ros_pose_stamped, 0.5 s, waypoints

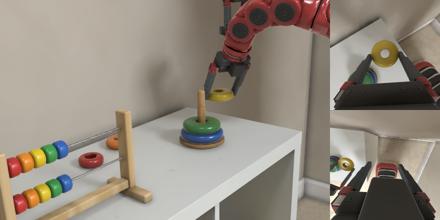R 635 86 228, 0 0 -100, 0 -100 0, 80. L 546 301 95, 47 -24 -85, -45 -89 0, 78. Camera -67 1191 384, 65 -70 -30, -74 -67 -4
right_pose: {position: {x: 0.6345, y: 0.0863, z: 0.2281}, orientation: {x: 1.000, y: 0.001, z: -0.001, w: 0.002}}
right_gripper: {position: 0.0800}
left_pose: {position: {x: 0.5464, y: 0.3014, z: 0.0949}, orientation: {x: 0.935, y: -0.222, z: 0.268, w: 0.065}}
left_gripper: {position: 0.0780}

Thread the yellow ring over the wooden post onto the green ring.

right_pose: {position: {x: 0.6346, y: 0.0865, z: 0.2279}, orientation: {x: 1.000, y: 0.001, z: 0.000, w: 0.001}}
left_pose: {position: {x: 0.5290, y: 0.3561, z: 0.1611}, orientation: {x: 0.947, y: -0.163, z: 0.272, w: 0.047}}
left_gripper: {position: 0.0680}
